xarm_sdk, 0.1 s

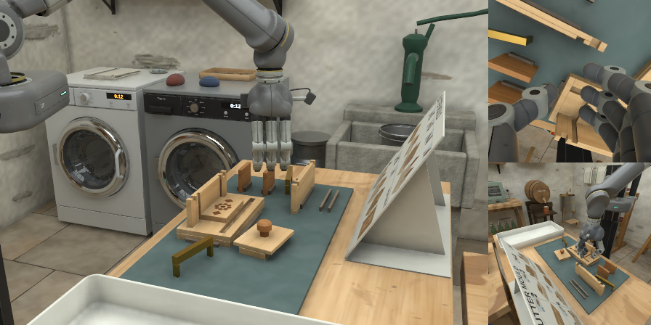R 625 88 130, 1 -1 -100, 3 -100 1, 27, tips 0 -26 176, 30 24 178, 0 24 178, -30 24 178. Base. Camera 570 -1037 502, 0 95 -32, 100 0 -1
arm.set_servo_cartesian([624.5, 88.2, 130.0, 179.3, -0.6, 1.6])
arm.set_gripper_position(150)
arm.move_thumb(0.0, -26.3, 175.8)
arm.move_index(30.3, 23.9, 178.1)
arm.move_middle(0.0, 23.8, 178.1)
arm.move_ring(-30.3, 24.1, 178.0)
base.move(0.0, 0.0, 0.0)

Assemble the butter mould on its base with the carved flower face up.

arm.set_servo_cartesian([645.7, 98.9, 129.7, 178.9, -1.2, 18.0])
arm.set_gripper_position(148)
arm.move_thumb(0.0, -25.9, 175.8)
arm.move_index(30.3, 24.0, 178.0)
arm.move_middle(0.0, 23.9, 178.0)
arm.move_ring(-30.3, 24.2, 177.9)
base.move(0.1, 0.0, 0.0)
